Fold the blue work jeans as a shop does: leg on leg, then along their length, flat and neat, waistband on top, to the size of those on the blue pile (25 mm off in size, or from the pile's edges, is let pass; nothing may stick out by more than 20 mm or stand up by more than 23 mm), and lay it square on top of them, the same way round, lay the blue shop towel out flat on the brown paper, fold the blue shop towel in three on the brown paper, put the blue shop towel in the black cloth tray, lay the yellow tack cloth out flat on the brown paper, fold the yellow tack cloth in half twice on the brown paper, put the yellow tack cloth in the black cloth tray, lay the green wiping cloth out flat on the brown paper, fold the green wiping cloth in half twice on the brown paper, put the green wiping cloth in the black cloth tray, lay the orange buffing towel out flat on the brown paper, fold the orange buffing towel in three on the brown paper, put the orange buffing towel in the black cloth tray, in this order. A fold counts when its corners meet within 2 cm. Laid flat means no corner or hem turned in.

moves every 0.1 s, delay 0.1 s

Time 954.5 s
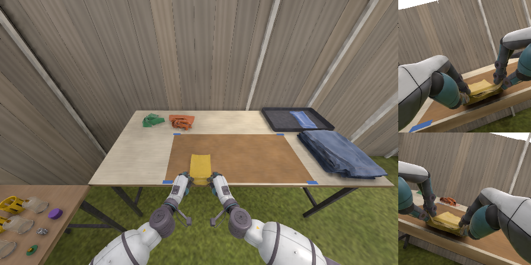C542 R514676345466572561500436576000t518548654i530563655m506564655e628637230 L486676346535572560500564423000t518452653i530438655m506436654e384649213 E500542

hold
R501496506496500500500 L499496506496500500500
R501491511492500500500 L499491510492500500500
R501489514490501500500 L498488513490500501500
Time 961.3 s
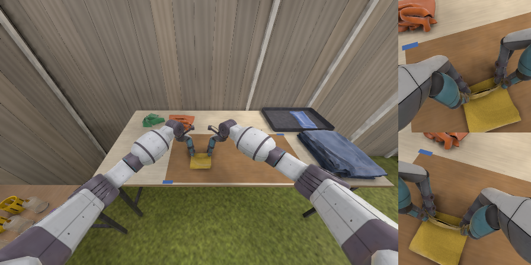C542 R515681399465582455501548588000t518549654i528564655m506565655e604614308 L488681400534582454499451413000t518452653i530437655m506436654e404625305 E500542

hold
hold
R503500501t506528489i501480492m500492496 L499499501t506475490i499518492m501507496
R503499501t505515493i501491496m500500497 Lt505487495i500505498m500499498
Rt504495499i503508500m500512500 L498498500t503505499i499490500m500488500
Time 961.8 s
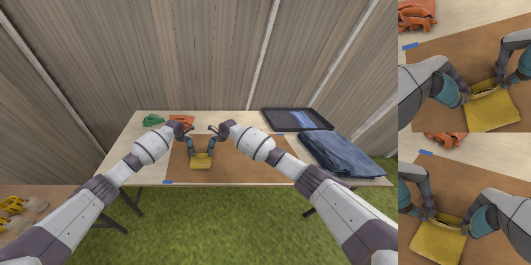C542 R515681399466582455501548588000t517549654i527565655m506565655e604614308 L488681400534582454499451413000t519452653i530437655m506436654e404625306 E500542

R502499500t505484500i503517500 L498498500t502515501i498482500m500488500
R501498500t504483500i502519499m500515500 L499498500t502518501i498482500m500485501e497496502
R500498500m500510500 L501497500500500500500i500486499m500489500
R500498500t500495500i501505500 Lt500505500i500495499m500493500
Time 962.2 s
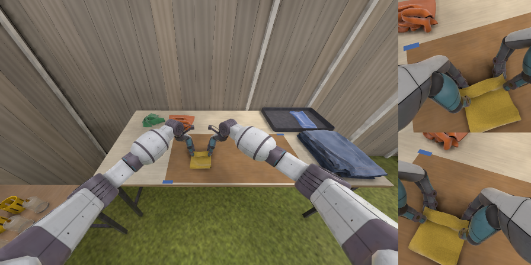C542 R516680400466582455501548588020t521537653i529578655m506577655e604614308 L487680400534582454499451413019t521462653i530422655m506423654e403625306 E500542

L500500499m500498500
R500499500t500501500 L500499500
Rt500501500
hold
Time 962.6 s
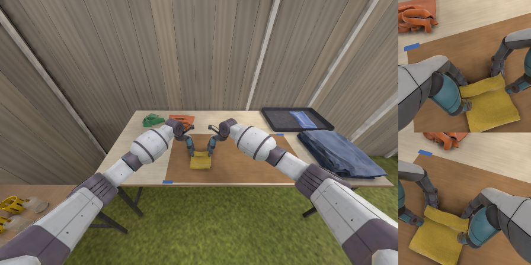C542 R516680400466582455501548588031t521532653i530583655m506583654e604614308 L487680400534582454499451413030t521468653i530417654m506417654e403624306 E500542

hold
hold
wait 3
L500500499
hold
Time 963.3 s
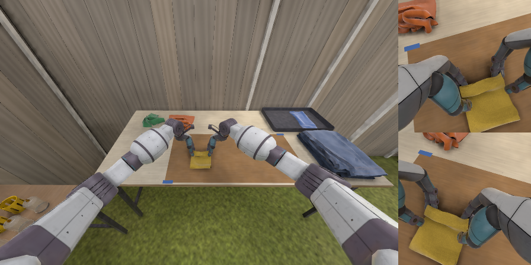C542 R516679400466582455501548588030t521533653i530583655m506583654e604614308 L487679400534582454499451413030t521468653i530417654m506417654e403624306 E500542

hold
hold
R501498505 L499498505
R502496509 L499496509
R502493509501500500500 L499493509502500500500
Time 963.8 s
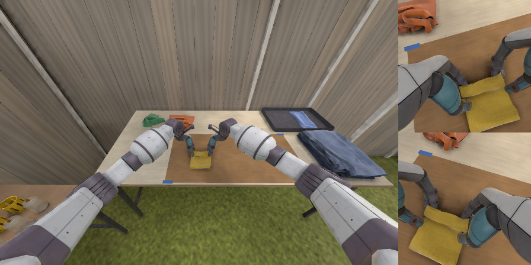C542 R516679400466582455501548588030t521533653i530583655m506583654e604614309 L487679401534582454499451413030t521468653i530417654m506417654e403624307 E500542

R502492506503500500500 L498492506504500500500
R502489503506500500500 L497489503505500500500
R502487501507500500500 L497487501506500500500
R502487500507500500500 L497487501507500500500
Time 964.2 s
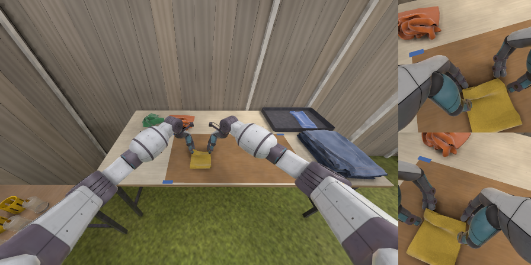C542 R517676403466584459501544590030t521533653i530583655m506583654e605612309 L486676403534584458499455410030t521468653i530417654m506417654e402623307 E500542

R502488501507500500500e512496495 L498488501507500500500
R502488501507500500500 L498488501507500500500
R502488501507500501500 L498488501507500500500
R503488500506500501500 L497488501507500500500
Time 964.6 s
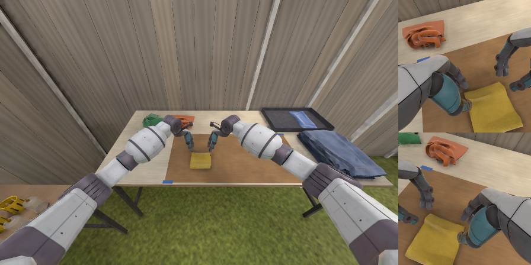C542 R518670404466589468501534594030t521533653i530583655m506583654e610611307 L485670405534588467499465406030t521468653i530417654m506417654e398623305 E500542

R503488501506500500500 L498488500506500500500
R501492500504500500500 L499492500504500499500
hold
L500501500500500500500
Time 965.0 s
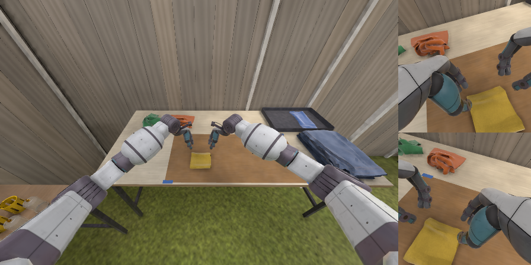C542 R519666405466591476501526597030t521533653i530583655m506583654e613611305 L484665405534591475499474403030t521468653i530417654m506417654e394623303 E500542

hold
R500500500501500500500t500498500i500502500m500502500 Lt500502500i500498500m500498500
R498502496504500501500t500495500i500505500m500505500 L503503496504500499500t500505500i500495500m500494500
R495504492507500502500t500491500i500508500m500508500 L505505491508500498500t500509500i500491500m500491500
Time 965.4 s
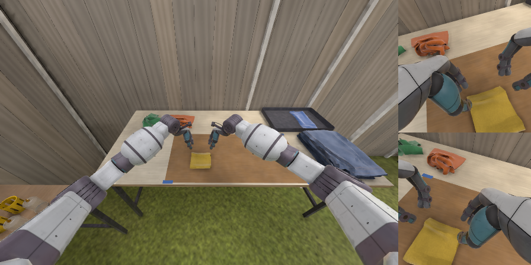C542 R519666405466591476501525597031t521533653i530583655m506584654e614611304 L484666405534591475499474403031t521468653i530416654m506417654e394623302 E500542

R494506490509500503500t500489500i500510500m500510500 L506507489509499497500t500511500i500489500m500489500
R493505490510500503500t500489500i500511500m500511500 L506504490509499497500t500512500i500489500m500489500
R494506490510500503500t500491500i500509500m500509500 L506506490509500497500t500509500i500492500m500491500
R494507490509500503500 L506507490510500497500m500495500
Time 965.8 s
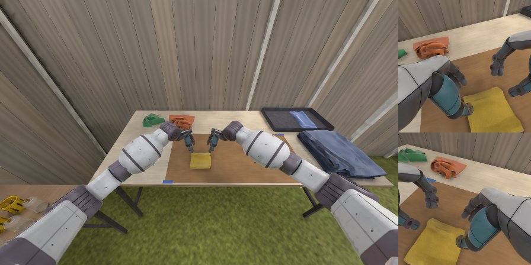C542 R516668402463592488500513599053t521522653i530594655m506595654e617615298 L487668402538592487499486401054t521479653i530405654m506405654e391628295 E500542

R494507490509500503500 L506507490510500497500
R493506490509501503500 L506506490509500497500
R494506490509501503500e505512482 L506506490509500497500e495511481
R495507490509500503500 L506508490509499497500
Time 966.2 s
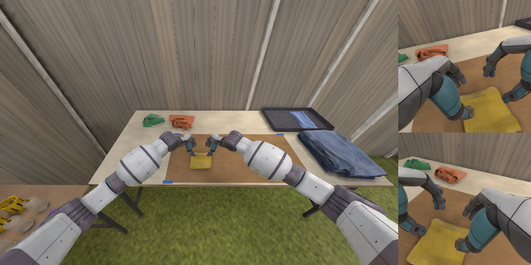C542 R514670398459591501500499600064t521516653i530600655m506600654e619620290 L490670398541591500499501400063t521484653i530400654m506400654e389633286 E500542

R497510493506500502500 L504510493
R498511495 L501510496502500499500
R499512497 L500510497
R500513497 L499512496
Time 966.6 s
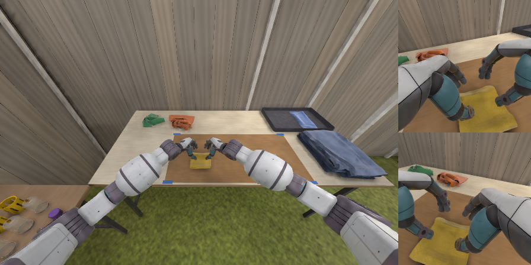C542 R512674395456590509500490600064t521516653i530600655m506600654e620625284 L492673395544589508499510400064t521484653i530400654m506400654e388637280 E500542

R500508498 L500508498
hold
hold
hold
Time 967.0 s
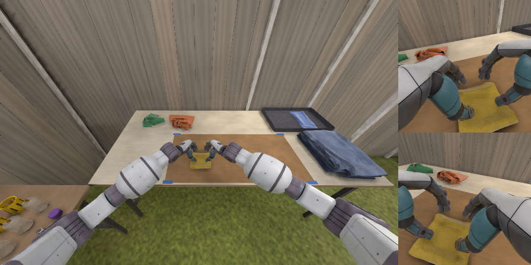C542 R512677394456590509501490600064t521516653i530600655m506600654e619626283 L492677394544589508499510400064t521484653i530400654m506400654e389638278 E500542

hold
hold
R500502498 L500502498
R500504496 L500505496
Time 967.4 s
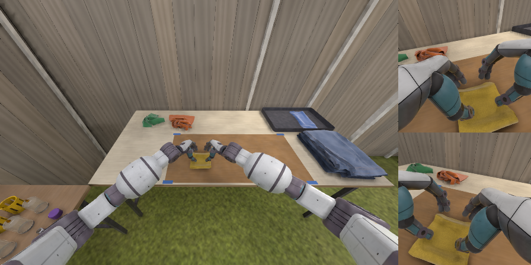C542 R512677394456590509501490600064t521516653i530600655m506600654e619626282 L492677394544589508499510400064t521484653i530400654m506400654e389638278 E500542

R500506495 L500506495
R500505496 L500505496
R500506496 L500506497
R500507496 L500507496
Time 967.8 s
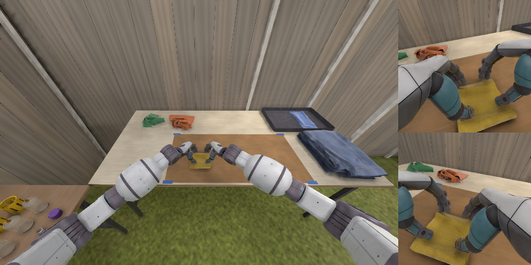C542 R512679392456590509501490600064t521516653i530600655m506600654e619627281 L492679392544589508499510400064t521484653i530400654m506400654e389639276 E500542

R500506496 L500506496
R500505496 L500505496
R500505495 L500506496
R500506495 L500506496
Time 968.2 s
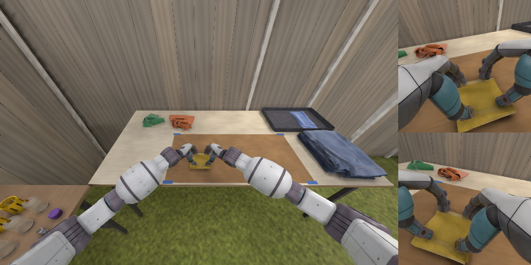C542 R512682390456590509501490600064t521516653i530600655m506600654e619628279 L492682390544589508499510400064t521484653i530400654m506400654e389640274 E500542

L500503497
hold
R500502500 L500502500
hold
Rt499498500
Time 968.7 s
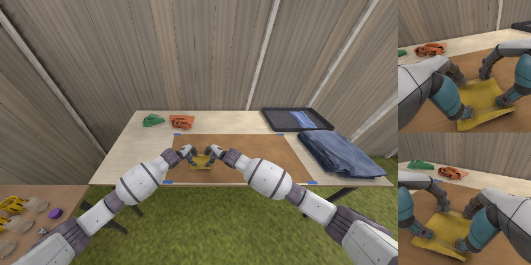C542 R512683389456590509501491600063t522517653i530600655m506600654e619629279 L491683389544589508499509400063t522483653i530400654m506400654e389640273 E500542

Lt499509500
Lt498505502
Lt498505502
Rt499497500 Lt497505501
Lt497511500
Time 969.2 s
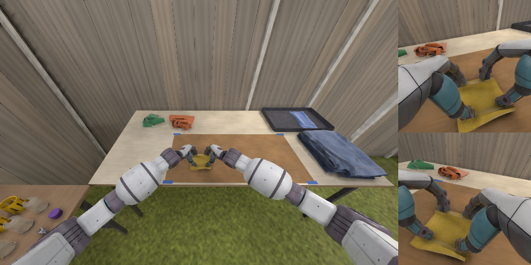C542 R512683389456590509501491600063t522517653i530600655m506600654e619629279 L491683390544589508499509400065t522486655i530400654m506400654e389640274 E500542

Lt496512500
Lt496512499
Lt496513498
Lt496514497
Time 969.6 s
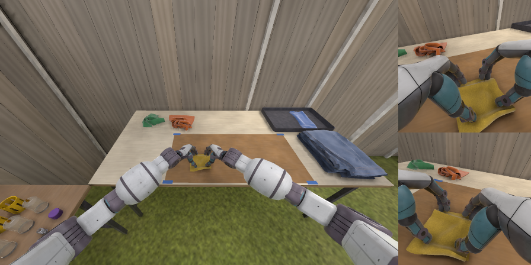C542 R512683389456590509501491600064t522516653i530600655m506600654e619629279 L491683390544589508500509400074t521495655i530400654m506400654e389640274 E500542

Lt496511498
Rt498498500 Lt496509498
Lt496507498
hold
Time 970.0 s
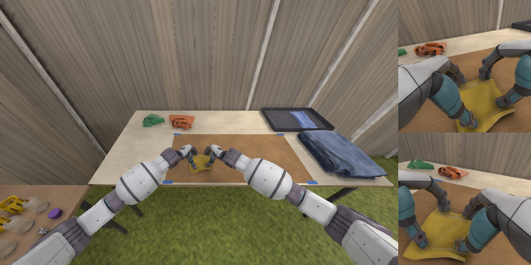C542 R512683389456590509501491600065t522515653i530600655m506600654e619629279 L492683389544589508500509400085t520505654i530400654m506400654e389640274 E500542

hold
Lt497503499
Rt496488500
Rt497496502
Rt496496502
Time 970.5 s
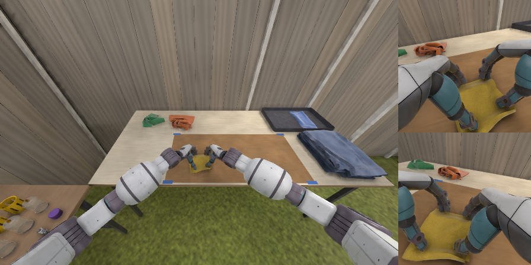C542 R512683389456590509501491600069t522511654i530600655m506600654e619629279 L492683389544589508500509400088t520508653i530400654m506400654e389640274 E500542

Rt496496501
Rt496491500
Rt495488499
Rt495487498
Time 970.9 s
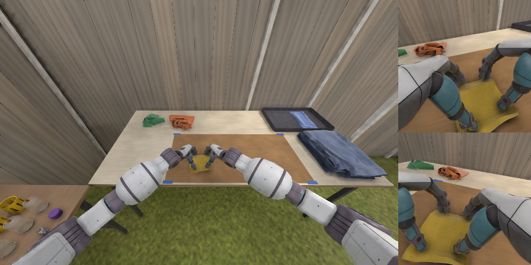C542 R512683390456590508501491600074t521506656i530600655m506600654e619628279 L492683389544589508500509400088t520509653i530400654m506400654e389640274 E500542

Rt495486497
hold
hold
hold
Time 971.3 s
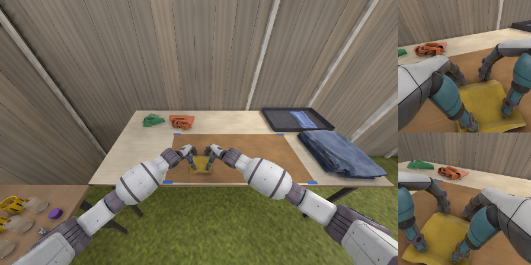C542 R512683389456590508501491600087t519493654i530600655m506600654e619628279 L492683389544589508500509400089t520509653i530400654m506400654e389640274 E500542

hold
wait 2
R501497499 L499496500
R502491499e505494502 L498490500
R503487501 L497486501
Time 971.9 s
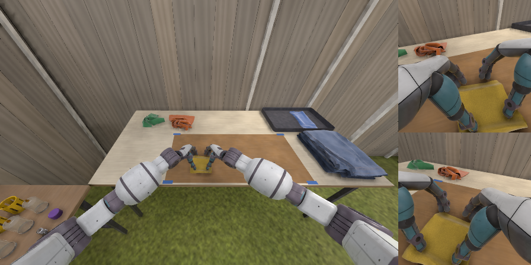C542 R512682389456590508501491600089t517490653i530600655m506600654e620628278 L491682389544589508500509400089t518510652i530400654m506400654e388640273 E500542

R504487502 L497487502
R504489502 L496489502e494493505
R504488503 L495489503
R504488504 L495488503
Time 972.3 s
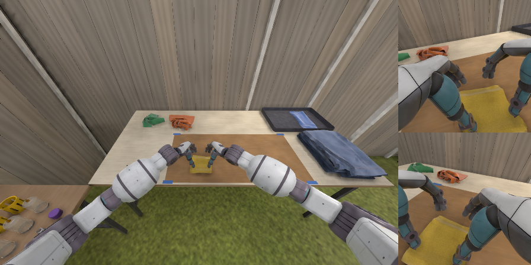C542 R514676390456590509501490600090t516490652i530600655m506600654e622626280 L490676390544589509500510400089t517510652i530400654m506400654e386638275 E500542

R505490503 L495489502
R505489503 L495488503
R505489503 L495489503
R503493502 L497494501
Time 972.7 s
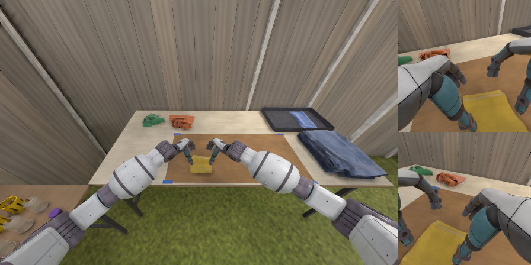C542 R516671392456590509501490600090t516490652i530600655m506600654e624623281 L487670392544589509499510400089t517510652i530400654m506400654e384636277 E500542

hold
hold
hold
R502499501503495499500t505502501i499498500m500498500
R505498503506491497500t505506501i499495500m500495500
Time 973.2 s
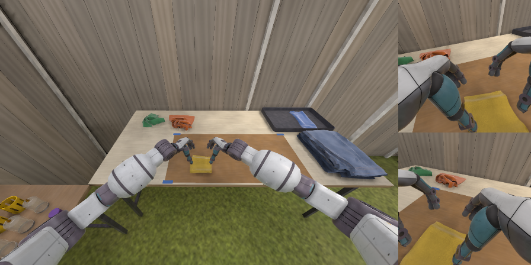C542 R516670392456590509501490600090t516490652i530600655m506600654e625622281 L487669392544589508499510400089t517510652i530400654m506400654e383635277 E500542

R507497504507490496500t505509501i500491500m500492500
R507498504507490497500t502511500i500489500m500490500
R507498504507489497500t501510500i500489500m500489500
R507498504506489497500t500510500i500489500m500489500
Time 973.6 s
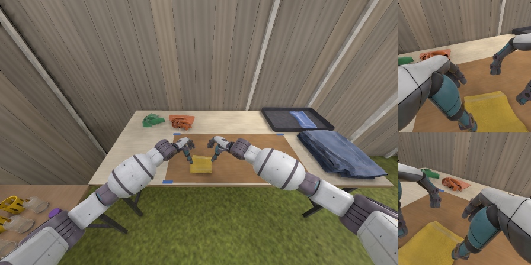C542 R519668394460591512486481597073t521499654i530591655m506592654e629617282 L487669392544589508499510400089t517510652i530400654m506400654e383635277 E500542

R506496504507490497500t500510500i500489500m500489500
R506497503507490497500t500511500i500494500m500495500
R507498504506489497500t500511500i500495500m500495500
R506497504506489497500t500512500m500497500e510476511
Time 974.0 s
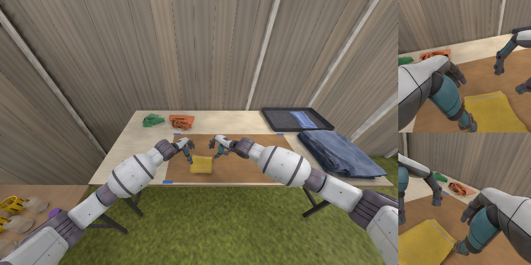C542 R522667395462591515469472591048t521511654i530579655m506580655e633611284 L487670392544589508499509400089t517510652i530400654m506400654e383635277 E500542

R506497504507489497500t500512500m500497500
R506497504507490497500t500512500
R506498504507490498500t500512500
R505499504507490499500t500511500
